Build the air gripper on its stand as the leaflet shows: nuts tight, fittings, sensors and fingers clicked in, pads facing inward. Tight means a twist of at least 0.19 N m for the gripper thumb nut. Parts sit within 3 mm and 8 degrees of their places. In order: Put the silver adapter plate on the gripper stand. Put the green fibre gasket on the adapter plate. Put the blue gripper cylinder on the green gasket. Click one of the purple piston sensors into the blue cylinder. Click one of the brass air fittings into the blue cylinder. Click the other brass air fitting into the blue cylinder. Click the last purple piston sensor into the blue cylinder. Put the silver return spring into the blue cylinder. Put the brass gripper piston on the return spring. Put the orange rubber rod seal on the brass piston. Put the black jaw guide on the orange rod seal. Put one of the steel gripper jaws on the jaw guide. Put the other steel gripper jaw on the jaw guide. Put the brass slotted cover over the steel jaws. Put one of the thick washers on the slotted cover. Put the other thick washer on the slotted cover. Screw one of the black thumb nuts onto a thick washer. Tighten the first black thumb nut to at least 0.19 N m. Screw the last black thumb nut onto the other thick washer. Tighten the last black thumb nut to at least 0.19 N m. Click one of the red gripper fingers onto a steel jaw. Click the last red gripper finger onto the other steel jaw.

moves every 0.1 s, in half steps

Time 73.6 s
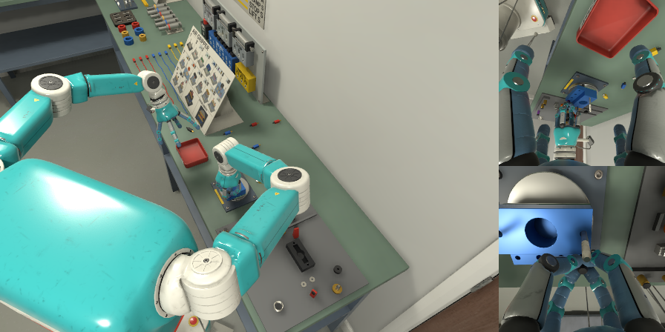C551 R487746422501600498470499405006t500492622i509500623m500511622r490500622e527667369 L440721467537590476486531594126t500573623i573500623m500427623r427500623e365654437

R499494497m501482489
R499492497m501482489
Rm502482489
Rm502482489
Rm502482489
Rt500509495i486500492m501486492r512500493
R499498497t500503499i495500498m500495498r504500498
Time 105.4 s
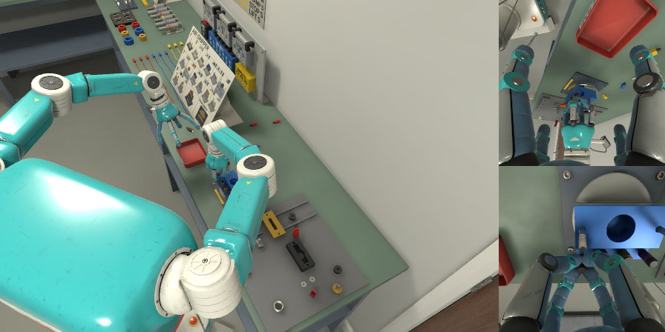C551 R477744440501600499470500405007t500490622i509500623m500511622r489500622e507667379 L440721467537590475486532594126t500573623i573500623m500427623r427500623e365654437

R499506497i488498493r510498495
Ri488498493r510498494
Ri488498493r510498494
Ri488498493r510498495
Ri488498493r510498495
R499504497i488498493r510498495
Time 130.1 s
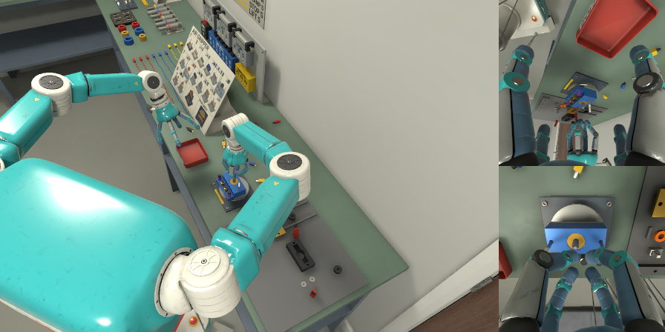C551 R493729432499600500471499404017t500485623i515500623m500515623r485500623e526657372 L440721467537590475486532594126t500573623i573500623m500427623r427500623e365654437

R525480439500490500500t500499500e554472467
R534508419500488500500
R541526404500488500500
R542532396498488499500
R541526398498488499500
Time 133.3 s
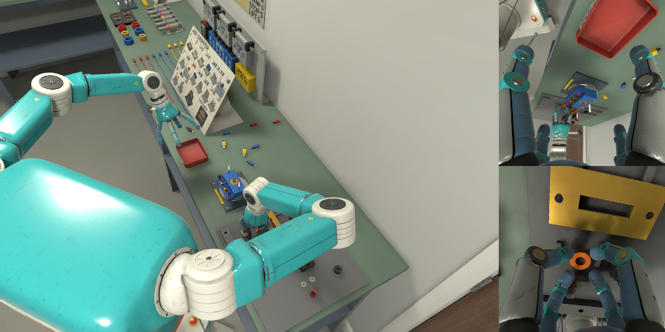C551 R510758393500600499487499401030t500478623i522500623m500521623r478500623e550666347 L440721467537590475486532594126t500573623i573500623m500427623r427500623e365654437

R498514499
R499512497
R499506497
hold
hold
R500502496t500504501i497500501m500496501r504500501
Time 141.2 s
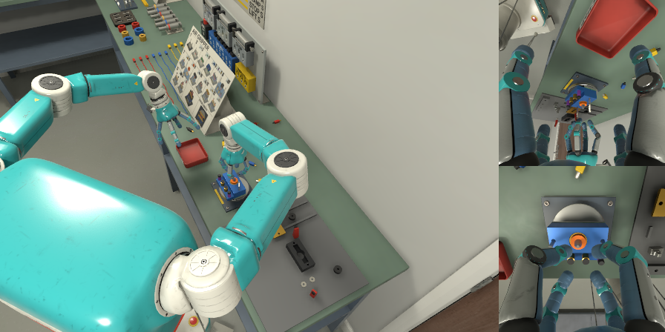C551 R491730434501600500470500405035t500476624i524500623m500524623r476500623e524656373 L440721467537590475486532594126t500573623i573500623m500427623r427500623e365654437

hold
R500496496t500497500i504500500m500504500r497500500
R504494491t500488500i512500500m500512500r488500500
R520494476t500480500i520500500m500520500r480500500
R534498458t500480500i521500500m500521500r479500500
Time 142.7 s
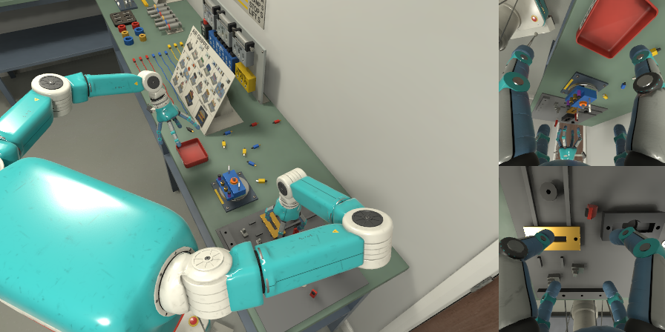C551 R535738384500600500469500405084t500452623i548500623m500548623r452500623e560649329 L440721467537590475486532594126t500573623i573500623m500427623r427500623e365654437

R568512416
R557512427
R542508449
R526504470
R512502488
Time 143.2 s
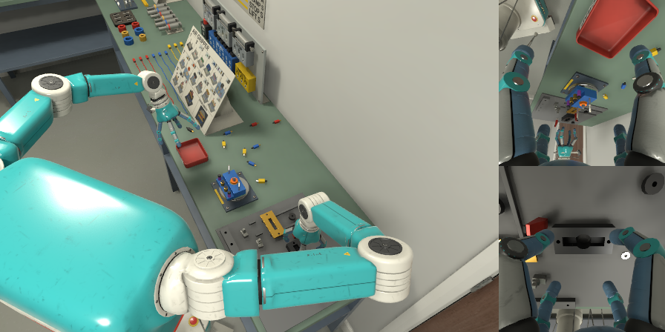C551 R546741370500600500470500405084t500452623i548500623m500548623r452500623e563647312 L440721467537590475486532594126t500573623i573500623m500427623r427500623e365654437

hold
hold
hold
R501508498
R501524498
R501544498
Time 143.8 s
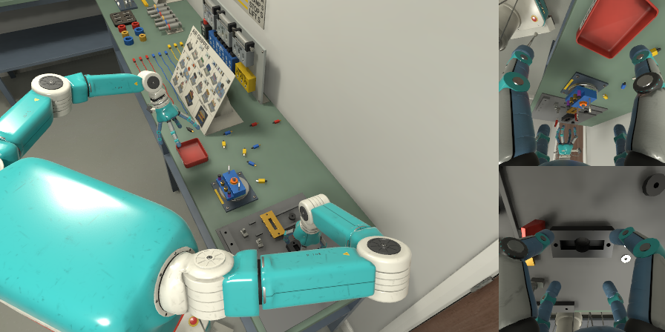C551 R547744370500600500470500405084t500452623i548500623m500548623r452500623e563648313 L440721467537590475486531594126t500573623i573500623m500427623r427500623e365654437

R501556498
R500552500e496528524
R500540500500500500500
R499522502
R498512499
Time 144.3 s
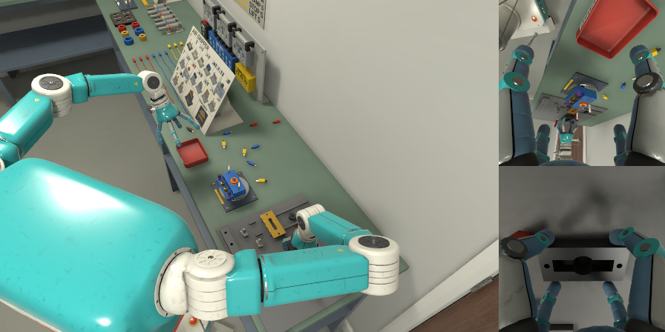C551 R547757371500600500470500405084t500452623i548500623m500548623r452500623e562655318 L440721467537590475486532594126t500573623i573500623m500427623r427500623e365655437

hold
hold
hold
R502496496t500509500i492500500m500492500r508500500
R503498493t500503500i496500500m500496500r503500500
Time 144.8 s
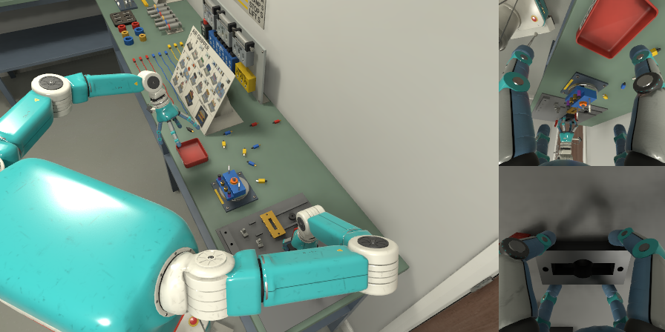C551 R547757370500600500470500405076t500456623i545500623m500545623r455500623e562656318 L440721467537590475486532594126t500573623i573500623m500427623r427500623e365655437

Rt500511499i484500498m500485498r515500498
Rt500505500i495500500m500501500r499500500
Rt500505500i500500501r498500500
Rt500507499i488500498m500487498r513500498
Rt500516496i474500493m500471492r529500492
Rt500523493i466500487m500462486r538500486
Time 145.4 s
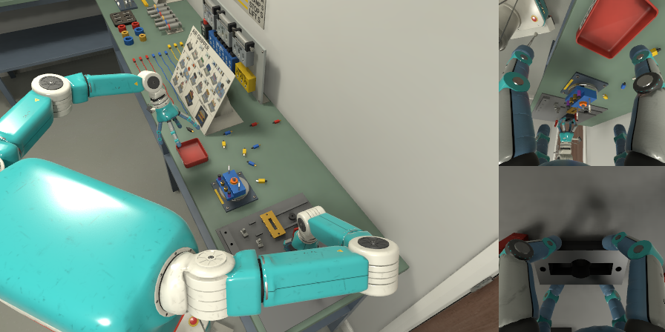C551 R547758370500600500470500405066t500461623i539500623m500541623r459500623e562656318 L440721467537590475486532594126t500573623i573500623m500427623r427500623e365655437

R500494500m500465487r535500487
R501486498i468500488m500466488r533501488
R501474498t500520494i470500489m500468489r531501489
R499454497t500519494i471500490m500470490r530501490
R498434499t500518495i472501491m500471491r529501491
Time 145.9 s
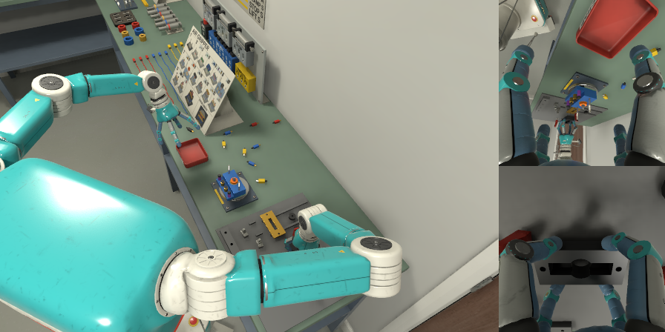C551 R548753370500600500469500405065t500462623i538500623m500540623r460500623e563653316 L440721467537590475486532594126t500573623i573500623m500427623r427500623e365655437

R492420508r529501491
R481418518i473501491m500472491r528501491
R461428539
R442442562
R425462580t500517495i473501491r528501491
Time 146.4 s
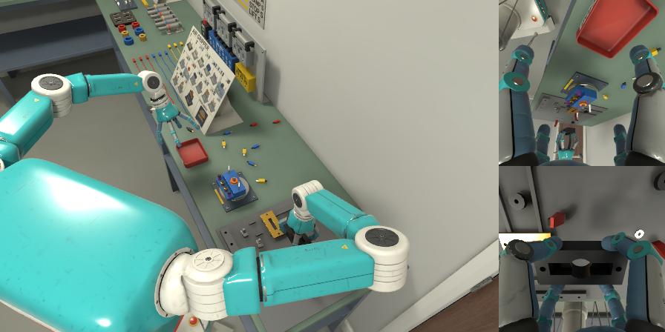C551 R540735378500600500470500405065t500462623i538500623m500540623r460500623e562646319 L440721467537590476486531594126t500573623i573500623m500427623r427500623e365655437

R416474594i473501491r528501491e471510603
R412480599i473501491r528501491
R413480597i473501491m499472491r528501491
R413476597i473501491m499472491r528501491
R414472600i473501491m499472491r528502491
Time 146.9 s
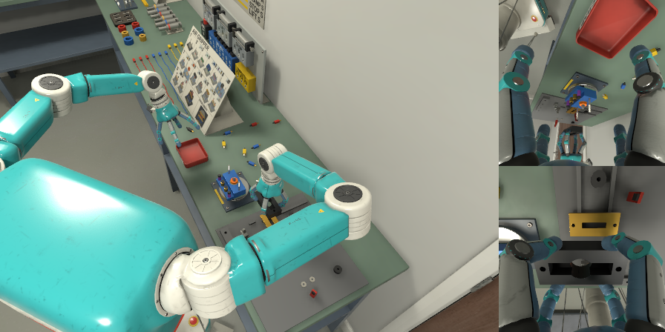C551 R517730405500600499469499405065t500462623i538500623m500540623r460500623e551650347 L440721467537590475486531594126t500573623i573500623m500427623r427500623e365655437

R416472600i473501491m499472491r528502491e424504597
R417476599i473501491m499472491r528502491
R420484591i473502491m499472491r528502491
R424496578i473502491m499472491r528502491
R443502558i473502491m499472491r528502491
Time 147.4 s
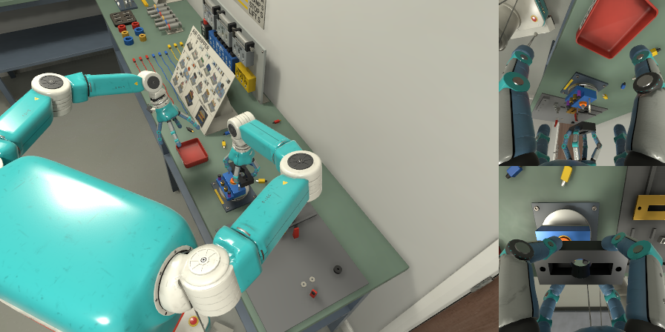C551 R495726431500600499469499405065t500462623i538500623m500540623r460500623e529653370 L440721467537590475486532594126t500573623i573500623m500427623r427500623e365654437

R465506535i473502491m499472491r528502491
R485506515i473502491m499472491r528502491
R494506504i473502491m499472491r528502491
R498504499i473502491m499472491r528502491
Ri473502491m499472491r528502491
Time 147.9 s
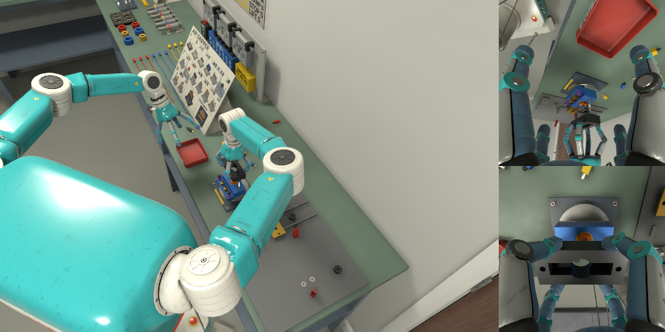C551 R490728436500600500470500405065t500462623i538500623m500540623r460500623e522656374 L440721467537590475486532594126t500573623i573500623m500427623r427500623e365654437

Ri473502491m499472491r528502491
Ri473502491m499472491r528502491
Ri473502491m499472491r528503491
Ri473502491m499472491r528503491
R501498494i473502491m499472491r528503491
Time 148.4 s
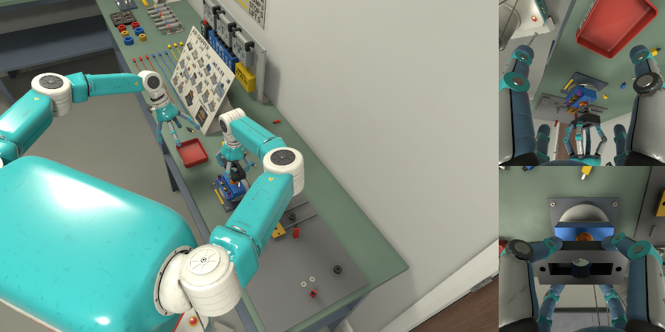C551 R490728436500600500470500405065t500462623i538500623m500540623r460500623e522656374 L440721467537590475486532594126t500573623i573500623m500427623r427500623e365654437

R500502489i473503491m499472491r528503491
R501506487i473503491m499472491r528503491
R500508491i473503491m499472491r528503491
R498510495i473503491m499472491r528503491
R498512499i473503491m499472491r528503491
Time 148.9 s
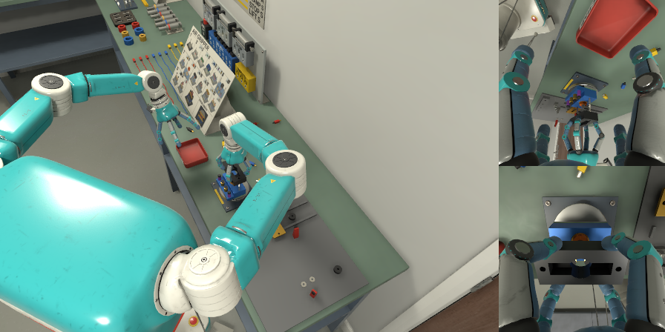C551 R491731435500600500469500405065t500462623i538500623m500540623r460500623e523657373 L440721467537590475486532594126t500573623i573500623m500427623r427500623e365654437

R501510498i473503492m499471491r528503492
R499504497i473503492m499472491r528503492
Rt500518495i473503491m499472491r528503491
Ri473503492m498472491r528503491
Ri473503492m498472491r528503491
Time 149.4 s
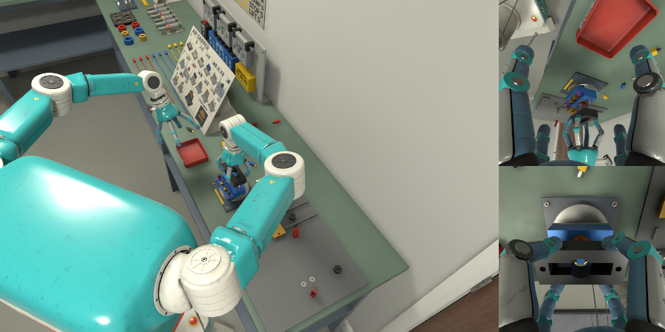C551 R491733435500600500470500405065t500462623i538500623m500540623r460500623e523658373 L440721467537590475486532594126t500573623i573500623m500427623r427500623e365654437

R502498496i474503492m498472492r528504492
R506504496502500505500t500517495i474503492m498472492r528504492
R509510495503500508500i474503492m498472492r528504492
R506514496i474504492m498472491r528504491
R504516495i474504492m498472491r528504491
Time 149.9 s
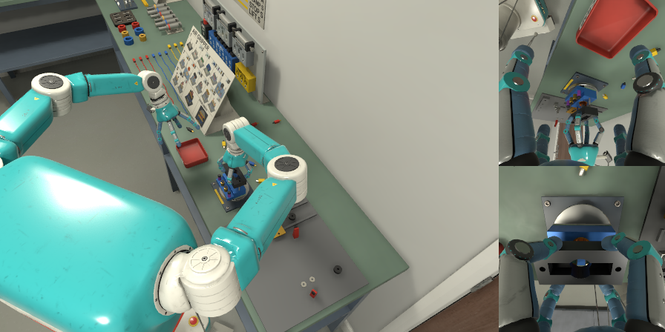C551 R491735435496600501470500405065t500462623i538500623m500540623r460500623e524660372 L440721467537590475486532594126t500573623i573500623m500427623r427500623e365654437

R502518495i474504492m498472491r528504491
R502514495i474504492m498472491r528504491
R502508495i474504492m498472491r528504491
Ri474504492m498472491r528504491
Ri474504492m498472491r528504491
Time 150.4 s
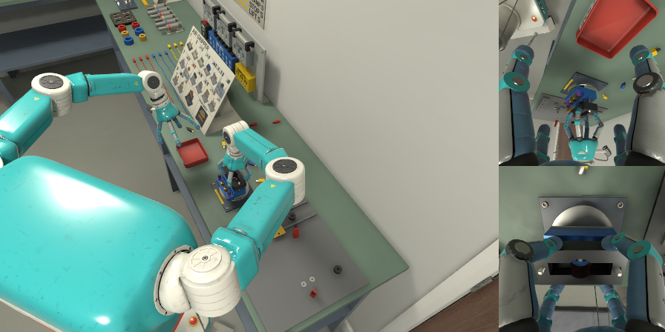C551 R491739435496600502470500405065t500462623i538500623m500540623r460500623e524662372 L440721467537590475486532594126t500573623i573500623m500427623r427500623e365654437

Ri474504492m498472491r528504491
R500498496499500497500i474504492m498472491r529504491
R497502497497500492500i474504492m498472491r529504491
R496506498497500492500i474504492m498472491r529504491
R498508499i474504492m498472491r528504491
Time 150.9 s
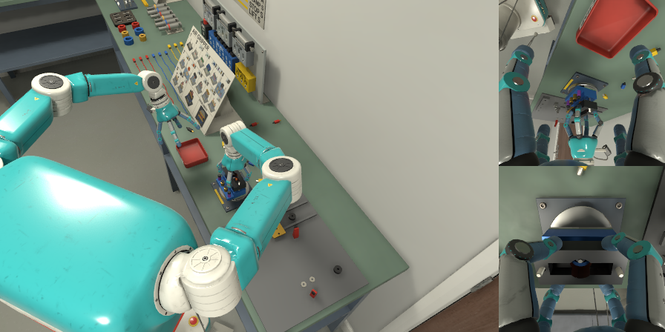C551 R491740435500600500470500405065t500462623i538500623m500540623r460500623e521662373 L440721467537590475486532594126t500573623i573500623m500427623r427500623e365654437

R498508499i474504492m498472491r528504491
R498510499i474504492m498472491r528504491
R499512497i474504492m498472491r528504491
R499510497i474504492m498472491r528504491
Ri474504492m498471491r528504491
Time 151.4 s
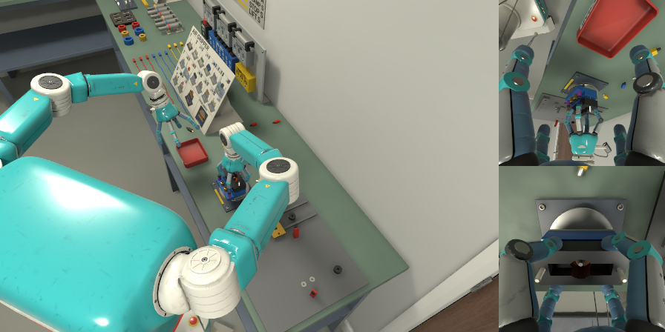C551 R491741435501600501470501405065t500462622i538500623m500540623r460500623e520664373 L440721467537590476486531594126t500573623i573500623m500427623r427500623e365654437

Ri473504492m498471491r529504491
Ri473504492m498471491r529504491
R499502497i473504492m498471491r529505491
R497490497i473504492m498471491r529505491
R497488497i473504492m498471491r529505491
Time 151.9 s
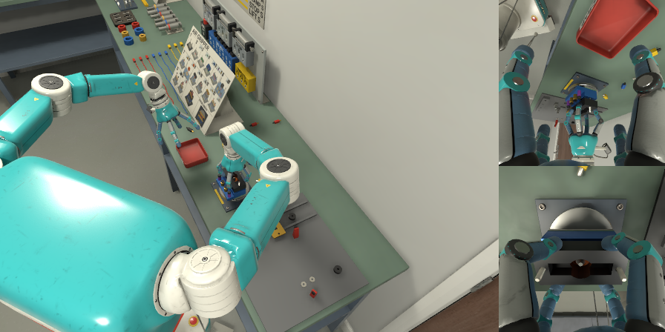C551 R491741435501600500470500405065t500462622i538500623m500540623r460500623e521663373 L440721467537590475486532594126t500573623i573500623m500427623r427500623e365654437

R499494497i473504491m498471490r529505490
R502498495i473504491m498471490r529505490
R503500493i473505491m498471490r529505490
R504500495t500518495i473505491m498471490r530505490
R505500498i473505491m498470490r530505490
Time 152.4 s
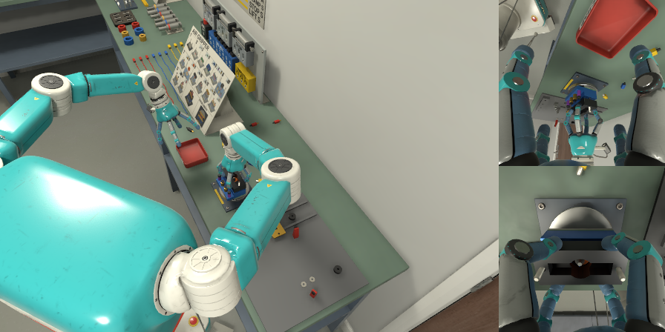C551 R491741435500600500470500405065t500462622i538500623m500540623r460500623e521663373 L440721467537590475486532594126t500573623i573500623m500427623r427500623e365654437

R504500502i473505491m498470490r529505490
R499500502i473505491m498470490r529505490
R496500498i473505491m498471490r529505490
R495502496i473505492m498471491r529505491
R499502493i473505492m498471491r529505491
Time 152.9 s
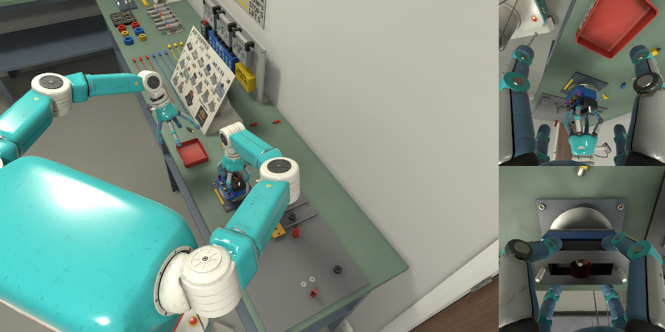C551 R491741435500600500470500405065t500462622i538500623m500540623r460500623e521664373 L440721467537590475486532594126t500573623i573500623m500427623r427500623e365654437

R502502495i473505492m498471491r529505491
Rt500517496i473505492m498471491r529505491
R501504498i473505492m498471491r529505491
Ri473505492m498471491r529505491
R499504497i474505492m498471491r529505491
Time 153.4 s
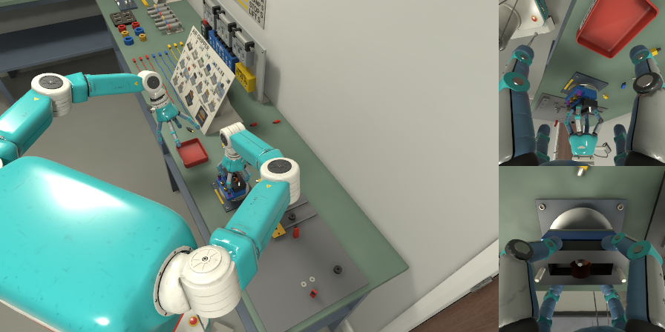C551 R491741435500600501470501405065t500462622i538500623m500540623r460500623e521664373 L440721467537590475486531594126t500573623i573500623m500427623r427500623e365654437

Ri474505492m498471491r529505491
Ri474505492m498471491r528505491
Ri474505492m498471491r528505491
R501502498i474505492m498471491r529505491
R502496496i474505492m498471491r529505491
R502490496i474505492m498471491r529505491
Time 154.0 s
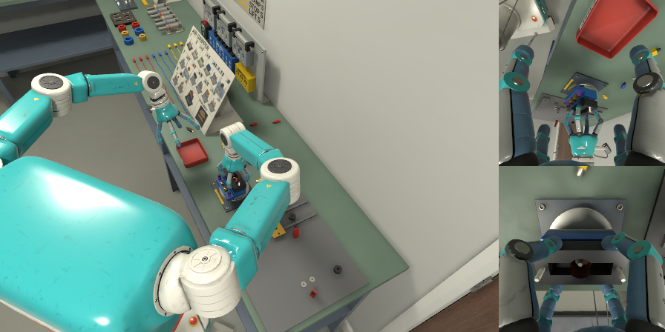C551 R491741435500600500470500405065t500462623i538500623m500540623r460500623e521664373 L440721467537590475486532594126t500573623i573500623m500427623r427500623e365654437

R501486498i474505492m498471491r529505491
R501484498i474505492m498471490r528505491
Ri474505492m498471491r528505491
R501492498t500516495i474505492m498472491r528505491
Ri475505492m498472491r528505491
Ri475505492m497472491r528506491
R499494497i474505492m497471491r528506491
R496494500t500517495i473505491m497470490r529506490
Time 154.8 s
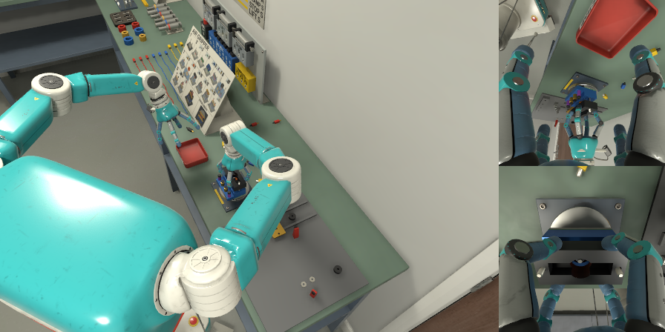C551 R491739435500600500470500405065t500462622i538500623m500540623r460500623e521663373 L440721467537590475486532594126t500573623i573500623m500427623r427500623e365654437

R494498499499500497500t500518495i473505491m498470490r530506490
R494504499i473505491m497470490r530506490
R497506497i473505491m497470490r530506490
R501504494t500517495i473505491m497470490r529506490
R502500495i473506491m497470490r529506490
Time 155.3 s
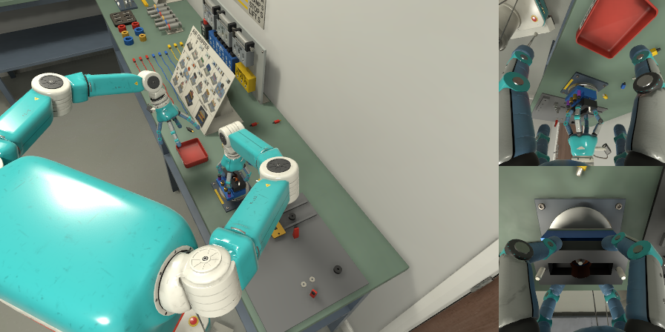C551 R491741435501600499470500405065t500462622i538500623m500540623r460500623e520663373 L440721467537590475486532594126t500573623i573500623m500427623r427500623e365654437

R503498503i473506492m497470490r529506491
R500498504i473506492m497470490r529506491
R494498504i473506492m497470490r529506491
R493498501i473506492m497470490r529506491
R493496497i473506491m497470490r529506490
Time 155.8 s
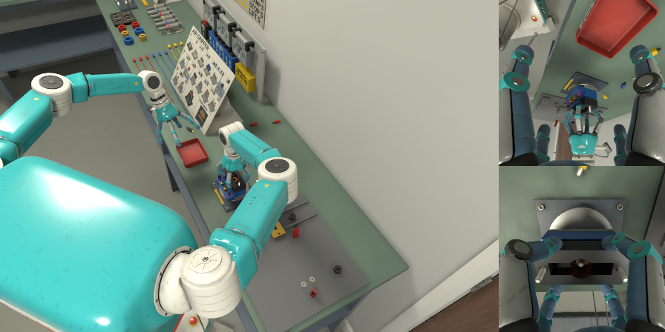C551 R491741435502600499470499405065t500462622i538500623m500540623r461500623e519664374 L440721467537590475486531594126t500573623i573500623m500427623r427500623e365654437

R495496496i473506491m497470490r529506490
R502496496i473506492m497471490r529506491
R502498496i473506492m497470490r529506491
R498500499i473506492m497470490r529506491
Ri473506492m497470490r529506491
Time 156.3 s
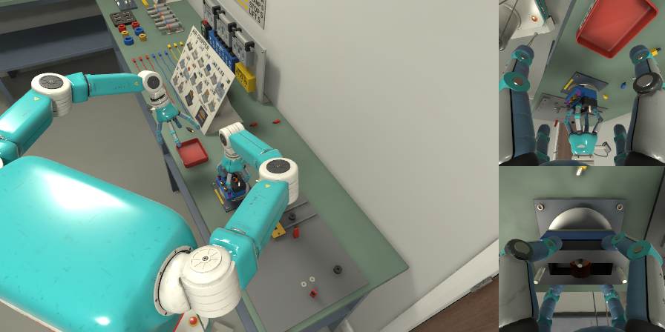C551 R491742435501600499470500405065t500462622i538500623m500539623r461500623e520664373 L440721467537590475486532594126t500573623i573500623m500427623r427500623e365654437

Rt500517496i473506492m497470490r529506491
Ri473506492m497470490r529506491
Ri473506492m497471490r529506491
Ri473506492m497471491r529506491
R498496499t500509498i486503497m499484497r515503497
Rt500500499i499500500m500499500r501500500
R496494498t500498500i501500500m500501500r499500500
Rt500498500i502500500m500502500r498500500
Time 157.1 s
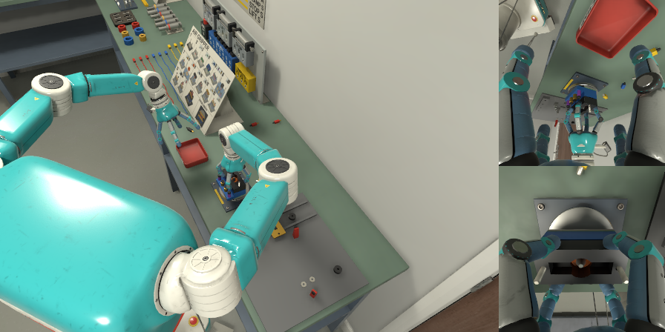C551 R491742435501600499470500405069t500459622i541500623m500542623r459500623e520664374 L440721467537590475486532594126t500573623i573500623m500427623r427500623e365654437

Rt500497500i503500500m500503500r497500500
Rt500494500i506500500m500506500r494500500
hold
R499498497m500503500r497500500
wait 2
R501496498
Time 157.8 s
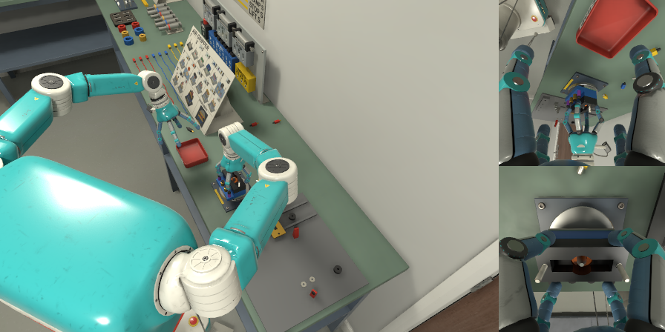C551 R490742435501600499470500405081t500453623i547500623m500547623r453500623e520664374 L440721467537590475486532594126t500573623i573500623m500427623r427500623e365654437

R501494498t500500501
R500478500
R498456499
R498442499
R501444498
